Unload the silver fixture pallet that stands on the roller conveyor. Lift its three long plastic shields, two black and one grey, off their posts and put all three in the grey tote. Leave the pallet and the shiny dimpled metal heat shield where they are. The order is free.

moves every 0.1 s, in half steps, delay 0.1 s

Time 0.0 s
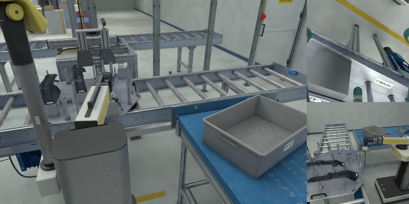C528 R424694587500600500404500472142t500418647i571541647m429541647e425633562

hold
R500498500
R500490500e500490500
R500478500e500478500
R500466500e500468500
R500458500e500460500
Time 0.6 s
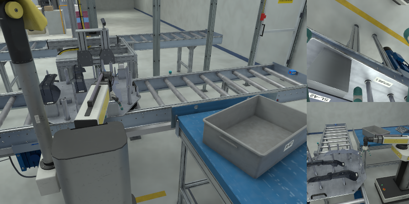C528 R424692587500600500404500472142t500418647i571541647m429541647e425631562

R500450500e500456500
R500442500e500454500
R500440500e500454500
R500440500e500454500
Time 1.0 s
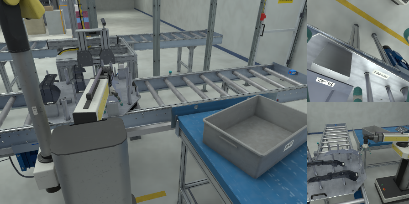C528 R424683587500600500404500472142t500418647i571541647m429541647e425622562

R500442500e500454500
R500440500e500454500
R500440500e500454500
R500440500e500454500
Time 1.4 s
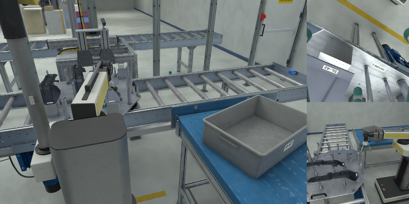C528 R424673587500600500404500472142t500418647i571541647m429541647e425612562

R500442500e500454500
R500438500e500454500
R500440500e500454500
R500442500e500454500
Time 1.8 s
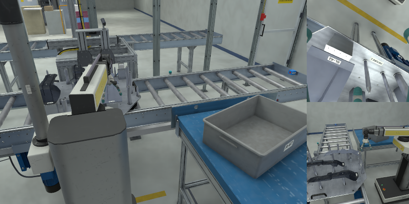C528 R424663587500600500404500472142t500418647i571541647m429541647e425602562

R500442500e500454500
R500442500e500454500
R500440500e500454500
R500440500e500454500
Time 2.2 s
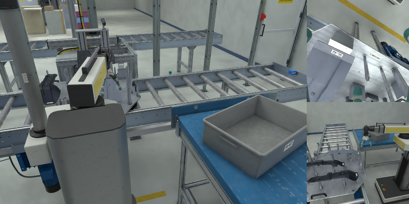C528 R424653587500600500404500472142t500418647i571541647m429541647e425592562

R500442500e500454500
R500446500e500454500
R500452500e500454500
R500464500e500466500
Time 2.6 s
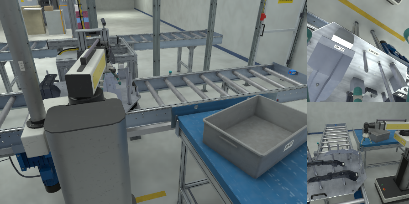C528 R424643587500600500404500472142t500418647i571541647m429541647e425582562

R500482500e500482500
hold
hold
hold
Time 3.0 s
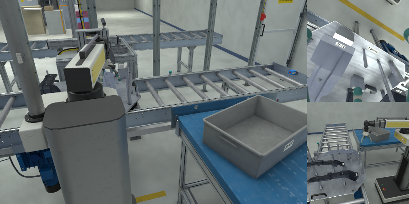C528 R424638587500600500404500472142t500418647i571541647m429541647e425577562

Rt500497498i503502498m497502498
Rt500488493i511506494m489506494
Rt500479486i519511487m481511487
Rt500478483i521512484m479512484
Rt500484487i515509487m485509487
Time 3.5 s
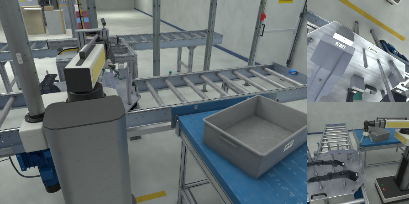C528 R424638587500600500404500472142t500402637i584548639m416548639e425577562

hold
hold
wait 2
R500500504
R493500519
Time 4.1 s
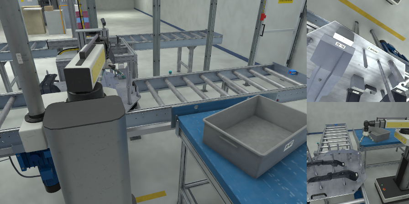C528 R424638587500600500404500472142t500391627i594555629m406555629e425577562

R482500543502502501500
R469500568503502499500
R457500588504504500500
R444500609504504500500
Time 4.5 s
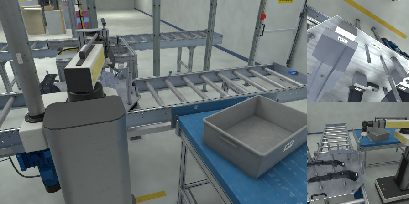C528 R420638595500600501404500473142t500391627i594555629m406555629e422577570

R430498628506504501500
R415498643506504501500
R399500649506506501500
R386500656508506502500
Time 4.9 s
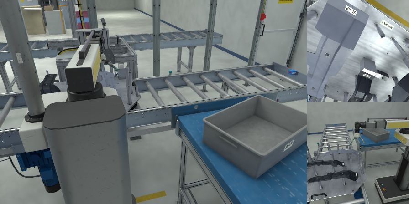C528 R406638621499600504403501476142t500391627i594555629m406555629e410577593

R374498656510506503500
R366498651510506503500
R361498643507506504500
R360498633507506504500
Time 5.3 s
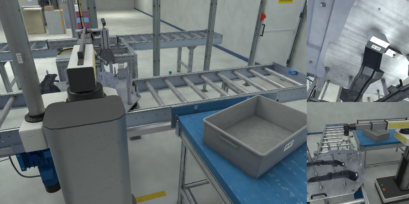C528 R381638653499600510402500481142t500391627i594555629m406555629e388577623

R363498621507506504500
R373496603507504504500
R385496587505504503500
R403498568504504505500
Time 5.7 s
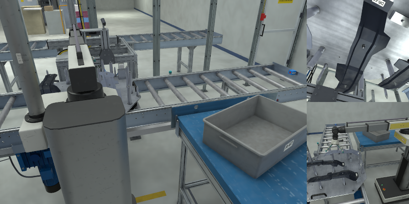C528 R353637679497599514401499484142t500391627i594555629m406555629e363577646

R425498551
R450498533503500502500
R474498517
R492500505
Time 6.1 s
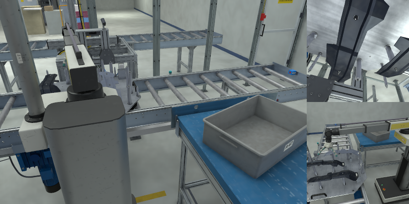C528 R336637690495599516401498486142t500391627i594555629m406555629e349577657

hold
hold
hold
R500502500
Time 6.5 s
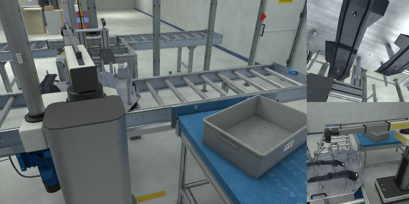C528 R335637691495599516401497486142t500391627i594555629m406555629e348577657

R500510500e502512501
R500524500e502524501
R500538500e502538501
R500548500e502544501
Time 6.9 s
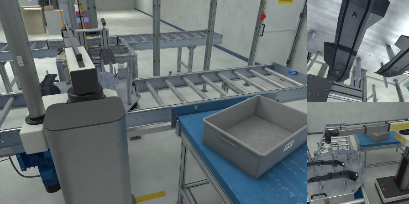C528 R335640691495599516401497486142t500391627i594555629m406555629e348579657

R500556500e500546504
R500560500e500546504
R500560500e500546504
R500558500e502546501
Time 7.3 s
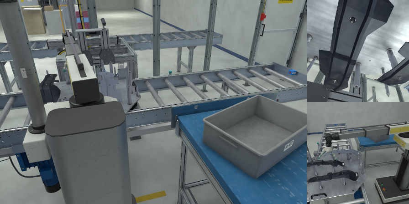C528 R335650691495599515401498486142t500391627i594555629m406555629e348589658

R500560500e502546501
R500558500e502546501
R500560500e502546501
R500560500e502546501
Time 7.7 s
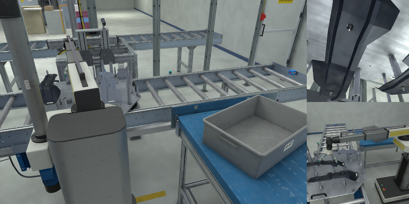C528 R335660691495599515401497486142t500391627i594555629m406555629e348599658

R500558500e502546501
R500558500e502546501
R500558500e502546501
R500556500e503546499
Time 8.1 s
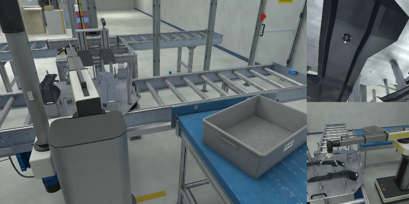C528 R335670691495599516401497486142t500391627i594555629m406555629e348609658

R500548500e502546497
R500534500e502536497
R500516500e501518498
hold
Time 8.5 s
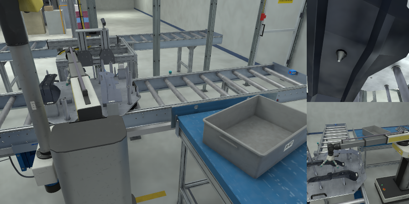C528 R335679691495599516401497486142t500391627i594555629m406555629e348618658

hold
Rt500503502i497498502m503498502
Rt500505504i495497503m505497503
Ri495497504m505497504
Rt500505504i495497503m505497503
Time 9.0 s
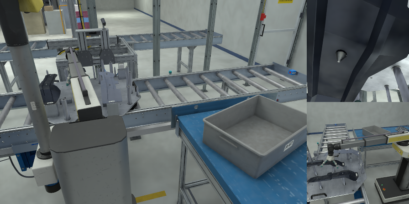C528 R335679691495599516401497486142t500394630i590552633m410552633e348618658

Rt500505504i495497503m505497503
Rt500505504i496498503m504498503
Rt500504504i496498504m504498504
Rt500504503i497498503m503498503
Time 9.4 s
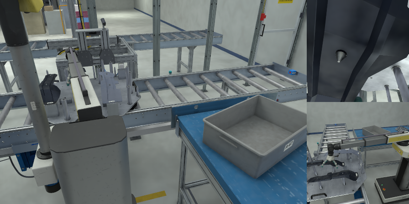C528 R335679691495599516401497486142t500400634i585549636m415549636e348618658

Rt500504504i495497504m505497504
Rt500505504i495497504m505497504
Rt500505504i495497504m505497504
Rt500507504i496497503m504497503
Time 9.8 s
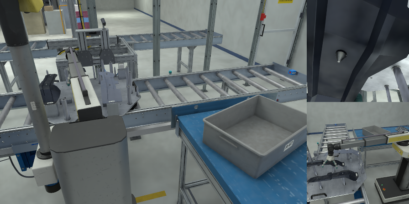C528 R335679691495599516401497486142t500405639i580546640m420546640e348618658

Rt500506503i495497503m505497503
Rt500505503i499500500m505497503
Rt500503502
Ri501500499m503498502
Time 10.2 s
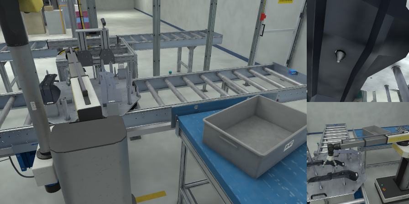C528 R335679691495599516401497486142t500412643i577545642m425543644e348618658

Rt500503502i501500500m503499502
Rt500504502i501500500m503499502
Rt500504502i501501499m503498501
Rt500503502m504498501
Rt500503501m503498501
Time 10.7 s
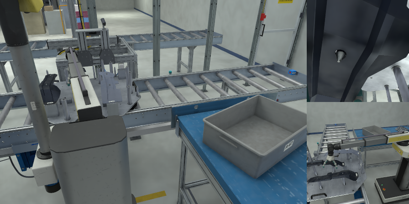C528 R335679691495599516401497486142t500416646i579546641m429542646e348618658

Rm505497501
Rt500498498i501500499
Rm504497500
Rt500497499i502501499m503497500
Ri502501499m503497500
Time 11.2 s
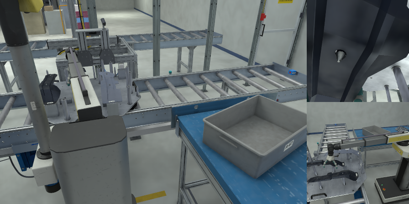C528 R335679691495599516401497486142t500417645i580546640m434539647e348618658

Rm504497500
Rm504497500
Rm504497500
Rm504497500
R503500499m504497500
Rm505496500
Rm505496501
Rm505496501
Rm505496501
hold
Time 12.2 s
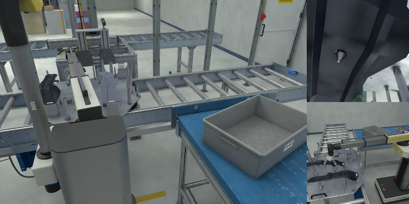C528 R335679691495599516401498486142t500416645i581547639m444534646e348618658

Rm504496500
Rm504496500
Rm504496500
Rm504495501
Rm505495501
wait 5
Rm503496500
hold
Rm504496500
Rm504496500
Rm504495501
hold
Rm504495501
Rm503495500
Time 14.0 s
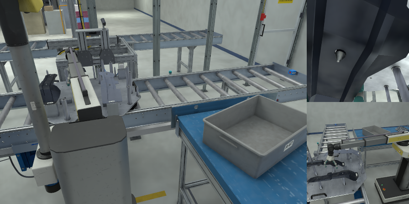C528 R335679691495599516401498485140t500416645i581547639m452530647e348618658

hold
Rm503495500
Rm503495500
hold
Rm504495501
hold
hold
Rm503495500
hold
hold
Rm503495500
hold
hold
Rm503495500
hold
hold
Rm504495501
hold
hold
Rm503495500
hold
hold
Rm503495500
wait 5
Rt500506502i498499501m502496500
Rt500511503i492496504m508493499
Rt500515504i487492506m513489498
Rt500514503i487492506m514488498
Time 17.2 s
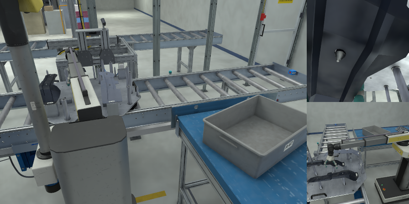C528 R335679691495599516401498485133t500420647i579546640m457529646e348618658

Rt500513503i488493506m513487499
Rt500512502i490493505m508489499
Ri491491505m504489500
Ri492490504m502489500
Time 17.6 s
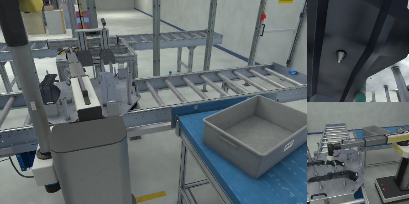C528 R335678691495599516401498485119t500425647i572545643m467527645e348618658

hold
Ri494490504m502488500
hold
hold
Ri495490504m502487499
hold
hold
Rt501512503i495490504m500487500
hold
hold
hold
Rt501512503i496490503
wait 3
R502498501t501512503m499486499
R502496501t501512503i496491503m499486500
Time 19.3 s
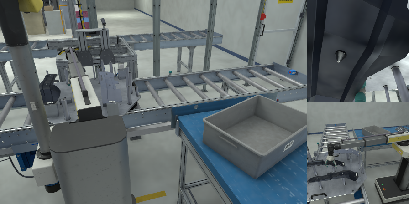C528 R335678691495599516401497485120t500424647i574544643m466526646e348618658

R502494501t501512503
R502492501t502512503
R502490501t502512503
R502490501t502512503m499486499
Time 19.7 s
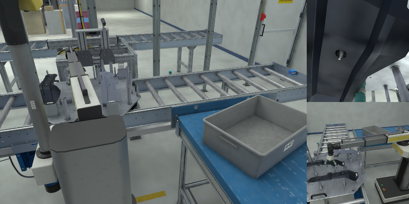C528 R335677691495599516401498485121t500424647i574544643m466526646e348617658

R502490501t502513503i495492503
Rt502513503
R500496500t502513503m498486499
Rt502513503
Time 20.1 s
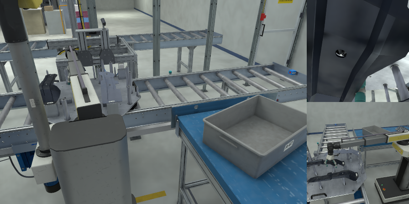C528 R335676691495599516401498485120t500424647i574543643m466526646e348616658

Rt502513503
Rt502513503
Rt502513503
R503498499t502513503
Rt502513504
R502490501t502513504e503492499
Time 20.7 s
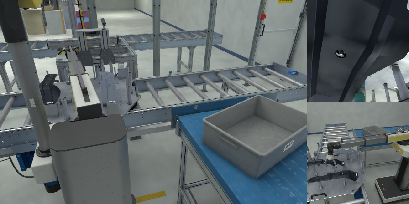C528 R335676691495599516401498485120t500424646i573544643m465526646e348615658

R500478500t502513504e500478500
R500464500t502514504i497491503e501464498
R501452498t502514504m500488500e502458497
R500440500502502501500t502515504m500490500e502454492
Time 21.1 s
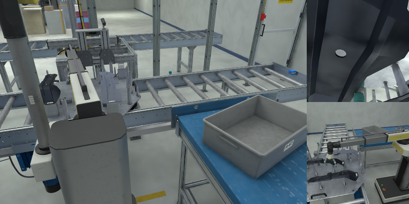C528 R335672691495599516401497486121t500423647i572544644m464524646e348612658

R500436500t502515503e502454492
R500440500t502515503m501489499e500454496
R500440500t502515503e499454497
R500442500t502514504e500454500
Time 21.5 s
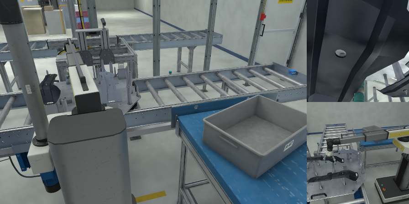C528 R336662691495598517401497486121t500424646i573544644m464524647e348602657

R501440498t502514503e501454498
R501440498t502514503m501490499e499454497
R500440500t502514503e499454497
R500440500t502514504e498454499
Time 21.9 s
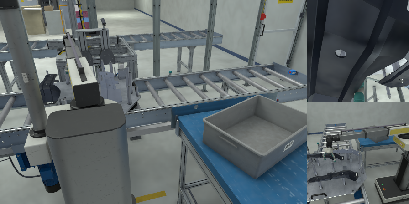C528 R335652691495598517401497486120t500424646i573544644m464524646e348592657

R500440500t501513504i497490503e500454500
R500442500t501514504e500454500
R500450500t501514504e498454503
R500464500t501515504e498464503
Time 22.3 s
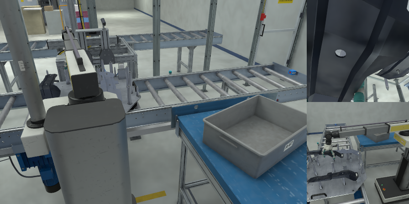C528 R335642691495598517401497486121t500423646i572544644m464524646e348582657

R501482498t501515504
Rt501515504
Rt501515504
R500500500t501515504
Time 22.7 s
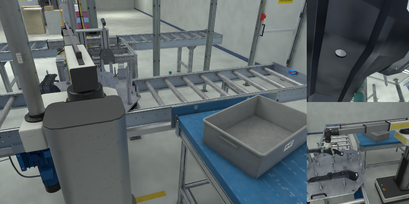C528 R335637691495599516401497486121t500423646i572544644m464524646e348577657

Rt501515504
Rt501515504
R504498500t501515504
R518498501t501515504
R537498504500502500500t501515504
R561498506500504500500t501515504m501491500
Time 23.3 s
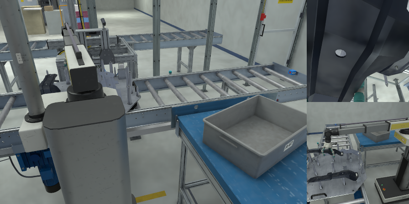C528 R337637691495599516401497486121t500423647i572544644m464524646e349577658

R582500507501504498500t501515504
R601500507501506498500t501515504
R620500506500506500500t501515503m501490499
R638498503500508500500t501515503
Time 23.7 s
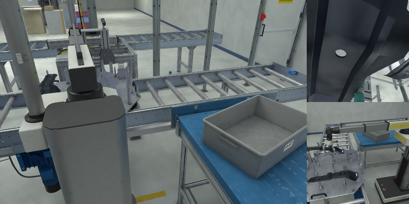C528 R352637692496599516401498489121t500423647i573544644m464525646e363577659

R653498498499508497500t501514503
R666500492499510497500
R675500484499510497500
R684500477500510500500
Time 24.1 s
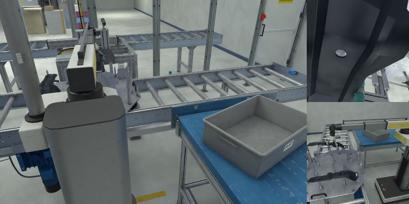C528 R383637692498599515400498495120t500424646i573544644m465524646e390577658

R687498467498510499500
R690498459498512499500
R688500451499512497500
R684500442499512497500
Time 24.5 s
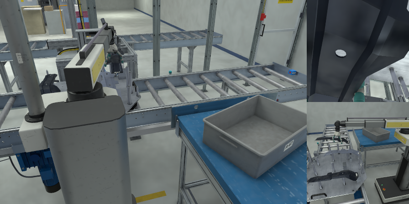C528 R422637686499599514400498503120t500424646i573544644m465524646e424577652

R679500434499512497500
R671498428498512499500
R660500423498510499500
R647500422498510499500
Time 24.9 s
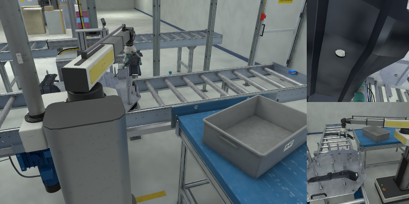C528 R459637673500599513401499511120t500424646i573544644m465524646e456577640

R635500422501510498500
R623498422501510498500
R608498425499508497500
R592500432498508499500
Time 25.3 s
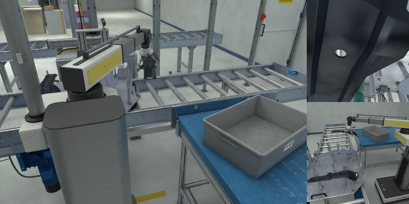C528 R488638656501599513402499518120t500424646i573544644m465524646e480577624

R578500439498506499500
R564500447500506500500
R550500455
R536500468501504498500t501514504m501491500
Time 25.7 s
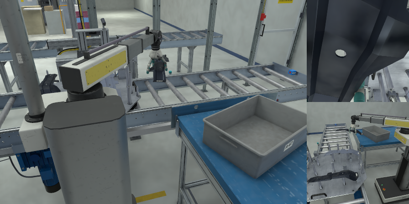C528 R505638643502599511403499523120t500424646i573544644m465524646e494577613

R521500480
R510500492
hold
hold
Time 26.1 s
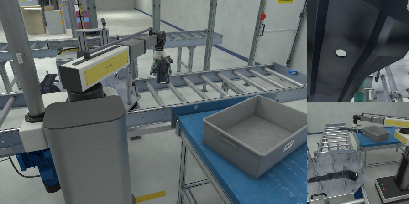C528 R510638638502599511403499525121t500423647i573544644m465525646e498577608

hold
R501500498
R509500496500500500500
R521500492500502500500
R537500489
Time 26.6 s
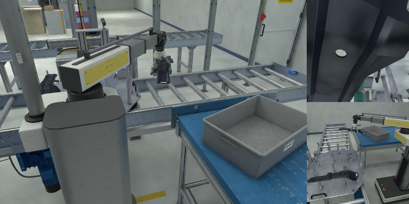C528 R512638638502599511403499525121t500423647i573544644m465525646e499577608

R552500482500504500500
R567500477500504500500
R581500469500506500500
R593500462500506500500
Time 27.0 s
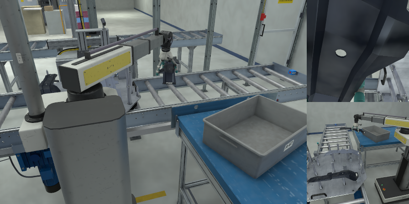C528 R523638634502599510404499527121t500423647i573545644m465525646e508577606

R604500455500508500500
R613500447501508498500
R621500437501510498500
R629500428498510499500
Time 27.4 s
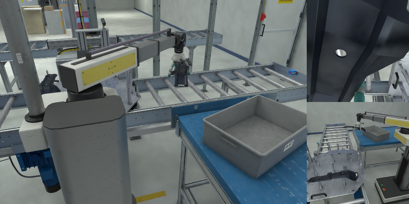C528 R545638624502599510405499532121t500423647i573545644m465525646e527577599

R633500418498510499500
R635500411500510500500
R636500402500510500500
R635500392500510500500
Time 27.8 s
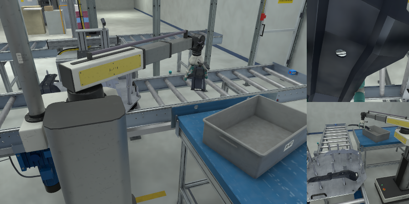C528 R573638607502600509408498539121t500423647i573545644m465525646e551577585

R631500385500510500500
R626500379500510500500
R618500377500510500500
R611500373500510500500
